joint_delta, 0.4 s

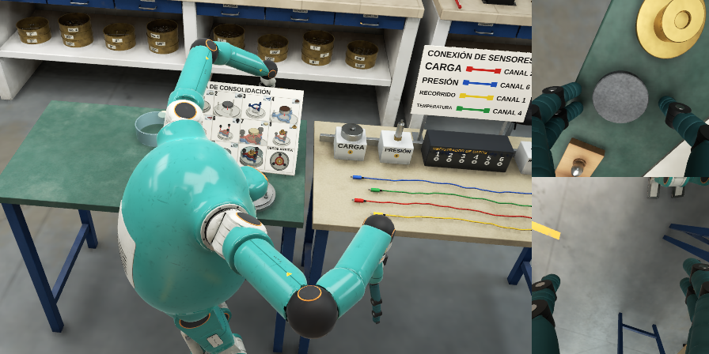R joints 65 111 -54 130 107 -81 -52, 297 -383 162, 0 0 -100, 0 100 0, 126, tips 0 -75 146, 12 74 147, -12 74 147. L joints 91 85 -116 72 -63 59 -95, 441 570 16, 0 2 -100, -1 -100 -2, 82, tips 0 50 146, 12 -49 147, -12 -49 147. Torso joints 484. Base. Camera -280 -1021 1260, 32 68 -66, 92 -39 4

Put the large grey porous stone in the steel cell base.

Ri500500500m500500500 L500501500500500500499487t500494500i500508500m500508500 B500500500
